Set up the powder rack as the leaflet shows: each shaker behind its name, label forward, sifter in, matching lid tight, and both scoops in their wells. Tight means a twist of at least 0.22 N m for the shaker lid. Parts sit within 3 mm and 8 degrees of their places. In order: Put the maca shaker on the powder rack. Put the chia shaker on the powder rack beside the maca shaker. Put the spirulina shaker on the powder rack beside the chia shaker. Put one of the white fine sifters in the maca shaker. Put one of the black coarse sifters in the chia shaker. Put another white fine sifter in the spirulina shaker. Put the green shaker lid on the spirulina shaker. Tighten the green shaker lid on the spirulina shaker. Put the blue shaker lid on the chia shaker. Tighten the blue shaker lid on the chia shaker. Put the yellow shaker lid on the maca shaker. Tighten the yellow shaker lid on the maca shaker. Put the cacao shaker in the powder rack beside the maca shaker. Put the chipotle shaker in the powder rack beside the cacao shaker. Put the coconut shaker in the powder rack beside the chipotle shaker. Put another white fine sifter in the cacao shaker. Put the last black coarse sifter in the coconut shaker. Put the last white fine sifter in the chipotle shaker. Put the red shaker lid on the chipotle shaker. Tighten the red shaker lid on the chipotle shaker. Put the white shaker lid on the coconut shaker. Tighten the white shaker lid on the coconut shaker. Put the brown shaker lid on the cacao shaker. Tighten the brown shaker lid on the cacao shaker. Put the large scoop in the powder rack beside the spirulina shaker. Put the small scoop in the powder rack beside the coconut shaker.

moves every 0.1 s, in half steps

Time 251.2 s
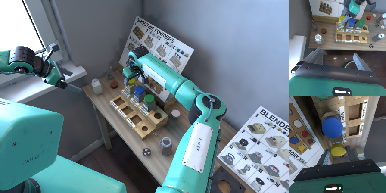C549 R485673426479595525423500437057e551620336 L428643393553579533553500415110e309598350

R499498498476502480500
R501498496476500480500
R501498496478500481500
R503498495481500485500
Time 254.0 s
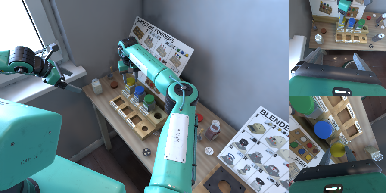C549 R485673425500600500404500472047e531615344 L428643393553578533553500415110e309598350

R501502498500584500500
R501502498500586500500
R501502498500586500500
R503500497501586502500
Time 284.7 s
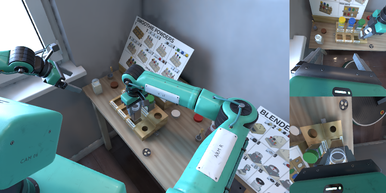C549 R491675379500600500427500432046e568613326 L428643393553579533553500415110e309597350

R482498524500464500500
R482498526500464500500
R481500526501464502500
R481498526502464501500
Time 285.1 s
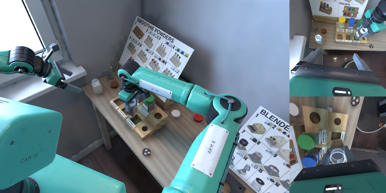C549 R488675384500600499446500416046e562614330 L428643393553579533553500415110e309597350

R482498524502464499500
R482496524500462500500
R482496526500462500500
R481498526502464499500
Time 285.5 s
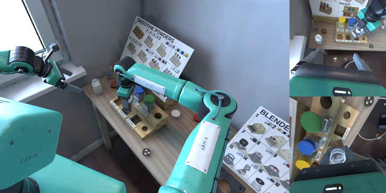C549 R483675391500600499472499404046e556614334 L428643393553579533553500415110e309597350

R481498526502464499500
R480498524500464500500
R479498523501464502500
R481498522502464501500
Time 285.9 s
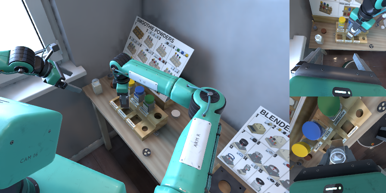C549 R478675398500600500503500400046e549615338 L428643393553579533553500415110e309597350

R482498524502464499500
R482498526500464500500
R481498526500462500500
R480498524502464499500
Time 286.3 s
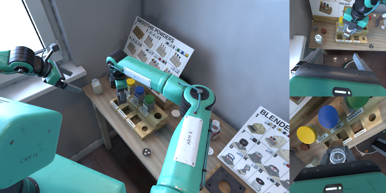C549 R474676403500600500528500404046e542615341 L428643393553579533553500415110e309597350

R481498522502468499500
R485498519500470500500
R487498518500472500500
R488502518501474502500
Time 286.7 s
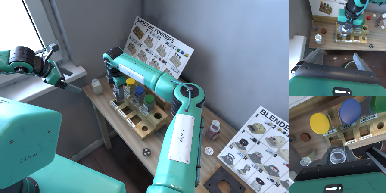C549 R470676409500600500553500415046e536615343 L428643393553579533553500415110e309597350

R488508516501478502500
R492520509502486499500
R495530504502492499500
R498528501500496500500
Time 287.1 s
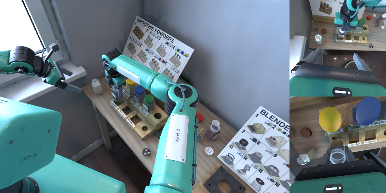C549 R468680412500600500563500422046e532618344 L428643393553579533553500415110e309597350

R502522499500498500500
R503514497
R501510496
hold
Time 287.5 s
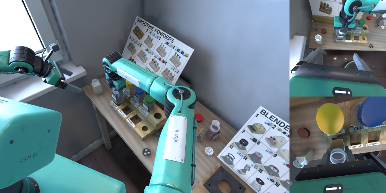C549 R468685412500600500564500423046e531620344 L428643393553579533553500415110e309597350

R501498498
hold
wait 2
R501498496
R503502495
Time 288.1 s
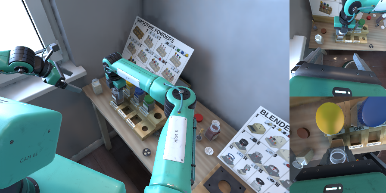C549 R468685412500600500564500423046e531620344 L428643393553579533553500415110e309597350

R505502496
R505502496
R503504497
R501506498
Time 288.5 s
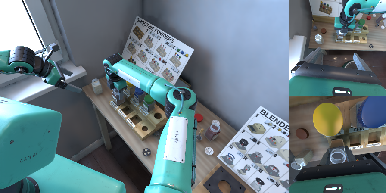C549 R468686412500600500564500423046e532621344 L428643393553579533553500415110e309597350

R501506498
R501506496
R501506496
R499506498
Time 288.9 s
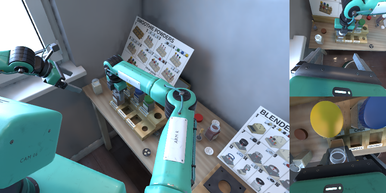C549 R469688412500600500564500423046e532622344 L428643393553579533553500415110e309597350

R499506498
R501506496
R501506496
R501508496
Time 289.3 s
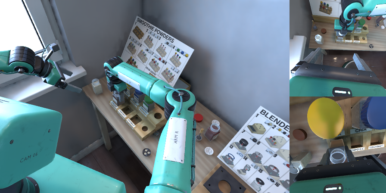C549 R468690412500600500564500423046e531623344 L428643393553579533553500415110e309597350

R499508496
R499506498
R499506498
R501508496
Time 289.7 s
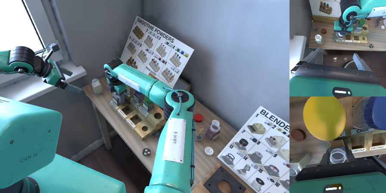C549 R468693412500600500564500423046e531624344 L428643393553579533553500415110e309597350

R501508496
R501496498
hold
hold
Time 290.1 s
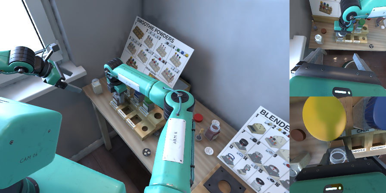C549 R468693412500600500564500423046e531624344 L428643393553579532553500415110e309597350

hold
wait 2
R501498496500500500514
R501498496500500500512
hold
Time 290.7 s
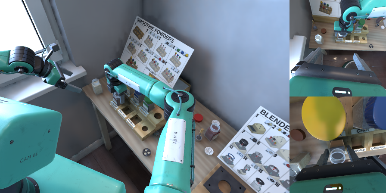C549 R468693412500600500564500423058e531624344 L428643393553579533553500415110e309597350

hold
hold
hold
R501490498
R501482498
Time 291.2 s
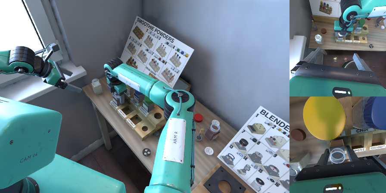C549 R468692412500600500564500423058e531624344 L428643393553579533553500415110e309597350

R501468498
R501454498500500500493
R501438498
R504426493500500500508
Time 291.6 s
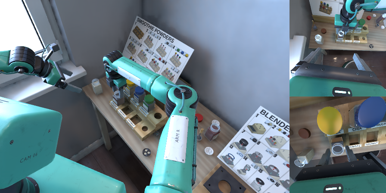C549 R469680412500600500564500423053e532619344 L428643393553579533553500415110e309597350

R521432473
R543446454500502500500
R558466440
R566482431500502500500
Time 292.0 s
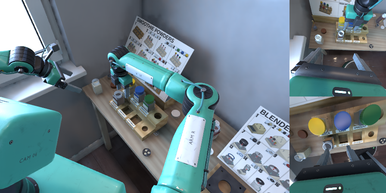C549 R478671402500600501563501422059e545612340 L428643393553578533553500415110e310597350

R567492429498504501500
R569494428498504501505
R568494431
R568494431498502501500
